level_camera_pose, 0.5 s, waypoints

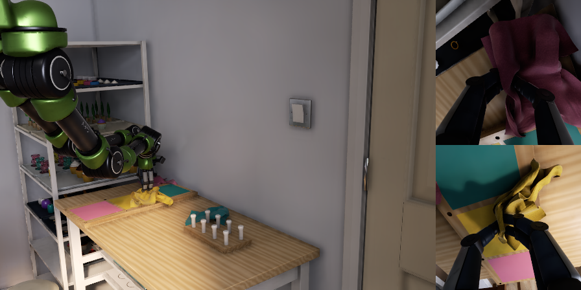R -305 539 1672, 0 100 -1, 48 -1 -88, 0, tips 0 -14 148, 12 -3 142, -12 -2 143. L -351 583 1933, -11 98 14, 99 10 4, 0, tips 0 7 145, 12 -3 145, -12 -2 146. Base. Camera 1383, -1 21 98, 100 3 0
R424635668500600499548499412000t500500500i500500500m500500500 L412646733489598514599510504000t500500500i500500500m500500500 B500500500

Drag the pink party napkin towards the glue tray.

R424636672500600499550500413000t500541473i500483491m500483489 L412646733490599513599510504000t500473484i500519490m500520489
